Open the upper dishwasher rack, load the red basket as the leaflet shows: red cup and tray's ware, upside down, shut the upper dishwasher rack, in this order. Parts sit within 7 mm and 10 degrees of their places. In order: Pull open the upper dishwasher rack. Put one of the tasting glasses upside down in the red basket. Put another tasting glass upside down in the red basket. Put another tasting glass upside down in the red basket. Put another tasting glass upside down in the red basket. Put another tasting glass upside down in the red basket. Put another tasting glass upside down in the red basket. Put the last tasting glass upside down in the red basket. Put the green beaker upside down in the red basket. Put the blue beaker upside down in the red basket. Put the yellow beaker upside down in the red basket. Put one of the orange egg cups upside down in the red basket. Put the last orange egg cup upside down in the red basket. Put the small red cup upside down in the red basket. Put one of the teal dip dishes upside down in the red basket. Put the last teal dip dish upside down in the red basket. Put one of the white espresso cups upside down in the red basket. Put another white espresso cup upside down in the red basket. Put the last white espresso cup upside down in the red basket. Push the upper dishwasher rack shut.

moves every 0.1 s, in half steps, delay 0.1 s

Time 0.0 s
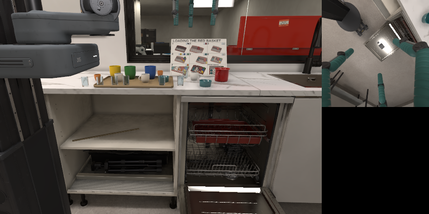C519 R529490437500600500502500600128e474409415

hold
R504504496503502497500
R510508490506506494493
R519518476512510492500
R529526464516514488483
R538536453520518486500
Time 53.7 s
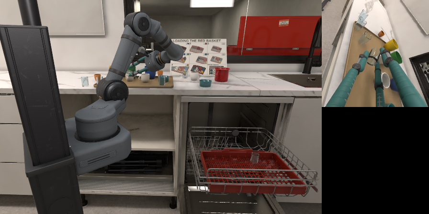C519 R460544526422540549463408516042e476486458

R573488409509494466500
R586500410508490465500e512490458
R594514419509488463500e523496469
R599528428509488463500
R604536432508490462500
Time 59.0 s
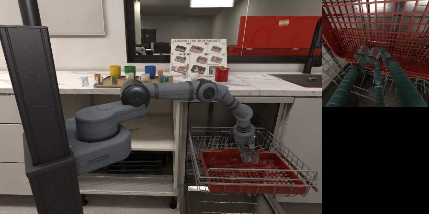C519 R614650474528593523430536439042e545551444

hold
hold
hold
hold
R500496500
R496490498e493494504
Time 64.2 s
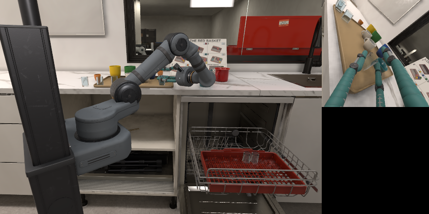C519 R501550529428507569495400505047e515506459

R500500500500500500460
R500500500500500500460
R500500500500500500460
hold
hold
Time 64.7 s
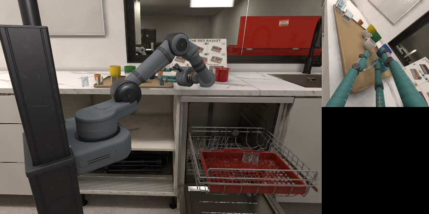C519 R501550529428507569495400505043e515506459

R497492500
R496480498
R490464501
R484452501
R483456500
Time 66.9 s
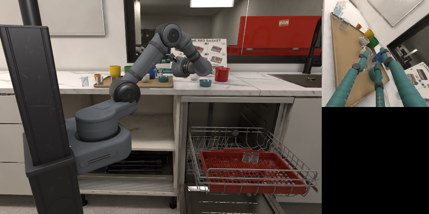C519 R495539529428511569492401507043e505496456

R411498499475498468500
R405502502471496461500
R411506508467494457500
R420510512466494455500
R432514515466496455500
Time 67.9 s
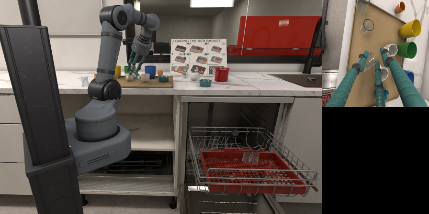C519 R456545533463587534428451549043e453482458

R477536516464492457500
R483540514468494464500
R490540510477496473500
R496536504483496483500
R499528501492498491500
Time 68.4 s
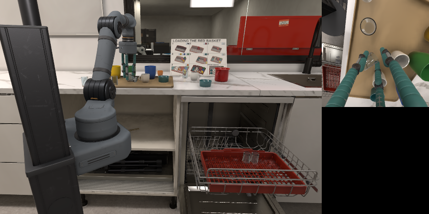C519 R450554537497600503415496553043e444489477

R501522501
R501514499
R501508499500500500514
R500508500500500503512
R500506500500500503500
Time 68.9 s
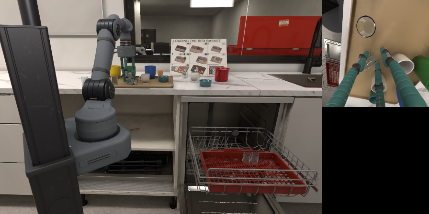C519 R450559537502600500414502552044e442491479

hold
hold
hold
hold
hold
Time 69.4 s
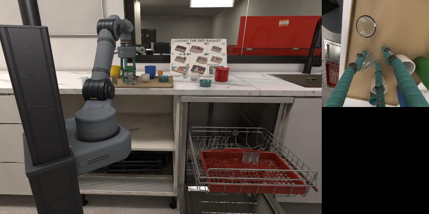C519 R450560537501600500414501552055e442491479

hold
hold
R500496500
R500490500
R501480499503500506500
R503474497507500513500
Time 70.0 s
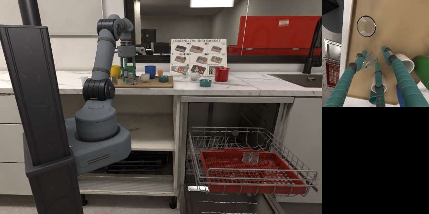C519 R450558537500600500414500552055e442491479

R506472494515500524500
R506472492520500536500
R510472488527500546500
R513474485533500552500
R516476482534500556500
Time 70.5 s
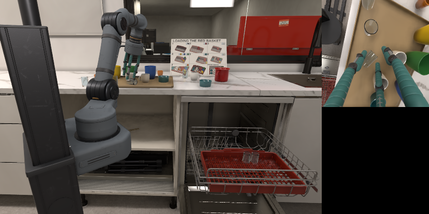C519 R451551535470594518420465548055e451485469

R519476479533500555506e553492460
R525480477533500555500e559500475
R530484474531500553500
R542492474530500549500
R549502476527500546500
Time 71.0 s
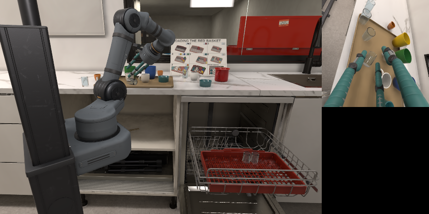C519 R458545529431559542450419530057e467484459

R549508479524500540500
R546512484519498532500
R534512490512498522500
R523510495507500513500
R510506496
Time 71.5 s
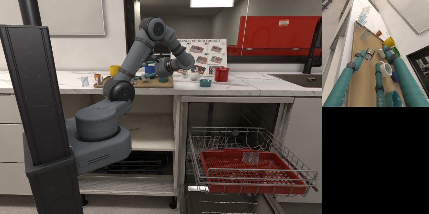C519 R470548524418527550477404514061e491491461

hold
hold
R499500501500500500500
R500500500
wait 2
R494504503
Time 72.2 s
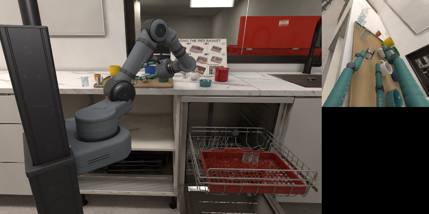C519 R470548524417525550478403513061e493492461

R490508507500498500495
R480514511
R471520516500498500490
R468524519
R468526519
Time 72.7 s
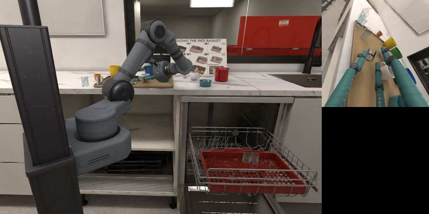C519 R465552527417525549478403513051e492494464

R474524516499500499500
R480520511
R489512505
R496504504500500500460
R499502501500500500460
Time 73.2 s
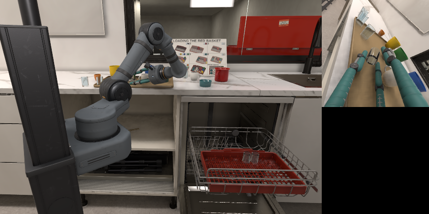C519 R460557530417526549478403513051e490495468

R499502501500500500460
R499502501500500500460
R500500500500500500460
R500500500500500500460
R500500500500500500460
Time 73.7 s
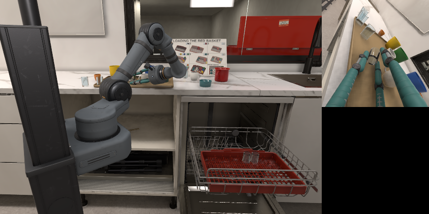C519 R460557530416526549478403513042e490496468

hold
hold
R500492500
R503482500
R510464499
R516452499
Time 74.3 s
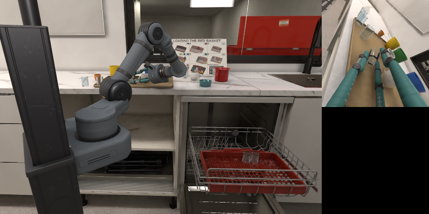C519 R460555530416526549478403513042e489495467

R516456499
R513470499
R506484500
hold
hold
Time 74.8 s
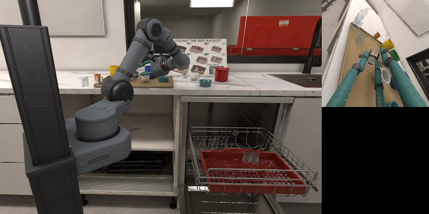C519 R463546530416526549478403513042e488492464

hold
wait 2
R501500499
R507496487
R515492475500500497500
R530486453502500496500
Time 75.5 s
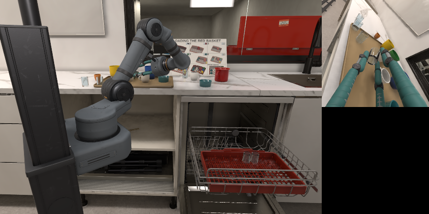C519 R464546528417526549478403513042e488491463

R544482433502500493500
R562486417503498489500
R572492407505496485500
R582504409506496480500
R587516415508496473500
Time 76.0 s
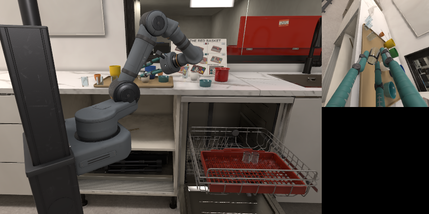C519 R479542508420534550467406510042e493487450

R594528422509494469500
R599538428508492465500e543508467
R601548435508492462500
R600554443508492459500
R603560449507490458500
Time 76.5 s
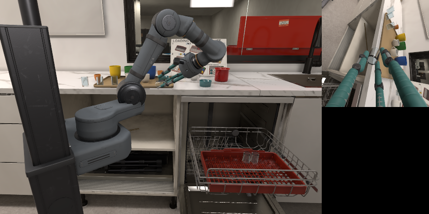C519 R506552488431553549439421499042e504487439

R606566455505488456500
R604572462505486453500
R603574466505486453500
R603576469503484453500
R604580473501482452500
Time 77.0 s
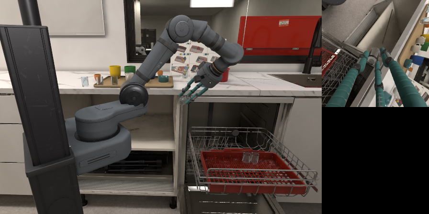C519 R533570477450574545414451485042e516493434

R604582479500482453500
R604582481498482452500
R602584483496480452500
R601586487494478453500
R601586490491478456500e522542520
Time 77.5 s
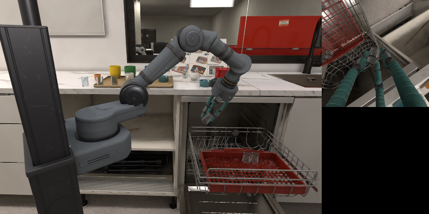C519 R561593472476590537406488467042e525501435

R599586494491478456500e522548523
R598588498490476457500
R598588501487476457500
R595588507485478461500
R589584512485478464500
